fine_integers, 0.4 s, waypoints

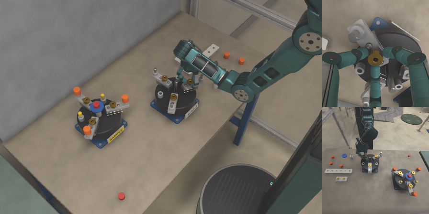R 456 -91 136, 0 0 -100, 20 98 0, 29, tips 0 -23 152, 20 12 152, -20 11 152. Camera 120 824 1221, 28 -53 -80, -88 -48 1
45582,-9066,13607,3186,31238,-40,2928,0,-2315,15209,1992,1150,15239,-1964,1134,15191

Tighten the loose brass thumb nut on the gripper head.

45555,-9029,13591,-45,31436,50,3223,0,-2423,15209,2020,1151,15236,-1964,1176,15238
